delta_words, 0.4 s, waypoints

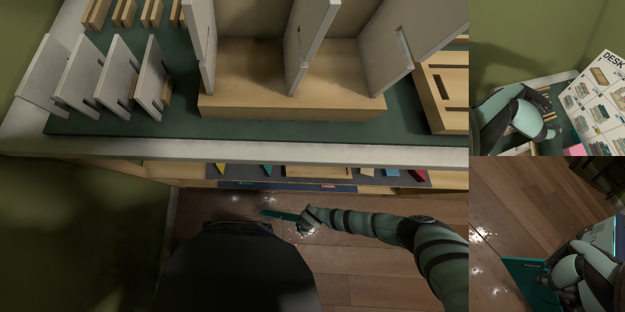R 303 840 -94, 1 96 29, 0 29 -96, 1, tips 12 31 104, 15 44 105, 3 45 105. L -42 -46 288, 28 72 63, 94 -34 -3, 31, tips 13 -18 104, 18 -61 106, 3 -61 106. Base. Camera 1016, -2 96 28, 100 2 0

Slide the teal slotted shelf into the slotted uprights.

R left 1 up 9 away 3 tipaway 0 close 1t502518492i502488496m500494497 L down 2 away 1 tipaway 0 open 1t500501501i500499500m500500500
